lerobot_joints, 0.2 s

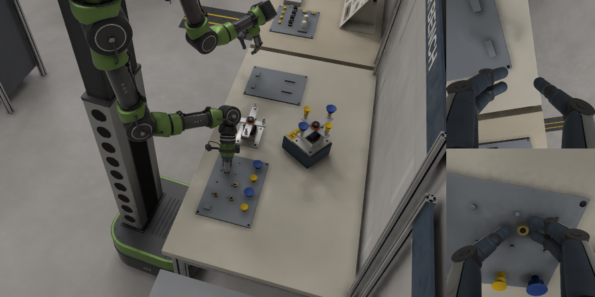R joints -44 -1 81 -36 -98 -64, 363 -35 25, 0 0 -100, -32 95 0, 26, tips 0 -22 146, 12 21 147, -12 21 146. L joints 59 8 86 -39 -105 -78, 237 609 121, -1 0 -100, -97 22 1, 36, tips 0 27 145, 12 -26 147, -12 -26 146. Torso joints 841. Base. Camera 709 -1020 1374, -22 61 -76, 94 35 1
{"right_j1.pos": -44.1, "right_j2.pos": -0.9, "right_j3.pos": 80.5, "right_j4.pos": -35.8, "right_j5.pos": -97.6, "right_j6.pos": -63.8, "right_grip.pos": 20, "right_thumb_x.pos": 0.0, "right_thumb_y.pos": -22.1, "right_thumb_z.pos": 145.7, "right_index_x.pos": 11.5, "right_index_y.pos": 20.7, "right_index_z.pos": 146.7, "right_middle_x.pos": -11.5, "right_middle_y.pos": 20.5, "right_middle_z.pos": 146.4, "left_j1.pos": 58.6, "left_j2.pos": 8.0, "left_j3.pos": 86.2, "left_j4.pos": -39.5, "left_j5.pos": -105.0, "left_j6.pos": -78.4, "left_grip.pos": 29, "left_thumb_x.pos": 0.0, "left_thumb_y.pos": 27.3, "left_thumb_z.pos": 145.3, "left_index_x.pos": 11.5, "left_index_y.pos": -25.8, "left_index_z.pos": 146.8, "left_middle_x.pos": -11.5, "left_middle_y.pos": -26.0, "left_middle_z.pos": 146.4, "t1.pos": 841.5, "forward.pos": 0.0, "left.pos": 0.0, "turn_left.pos": 0.0}

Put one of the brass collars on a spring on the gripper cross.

{"right_j1.pos": -44.1, "right_j2.pos": -0.8, "right_j3.pos": 80.2, "right_j4.pos": -35.7, "right_j5.pos": -97.5, "right_j6.pos": -63.5, "right_grip.pos": 19, "right_thumb_x.pos": 0.0, "right_thumb_y.pos": -19.3, "right_thumb_z.pos": 145.8, "right_index_x.pos": 11.5, "right_index_y.pos": 18.2, "right_index_z.pos": 146.7, "right_middle_x.pos": -11.5, "right_middle_y.pos": 18.6, "right_middle_z.pos": 146.3, "left_j1.pos": 58.6, "left_j2.pos": 8.0, "left_j3.pos": 86.2, "left_j4.pos": -39.5, "left_j5.pos": -105.0, "left_j6.pos": -78.4, "left_grip.pos": 28, "left_thumb_x.pos": 0.0, "left_thumb_y.pos": 27.2, "left_thumb_z.pos": 145.3, "left_index_x.pos": 11.5, "left_index_y.pos": -25.9, "left_index_z.pos": 146.7, "left_middle_x.pos": -11.5, "left_middle_y.pos": -26.1, "left_middle_z.pos": 146.4, "t1.pos": 841.5, "forward.pos": 0.1, "left.pos": -0.1, "turn_left.pos": 0.0}
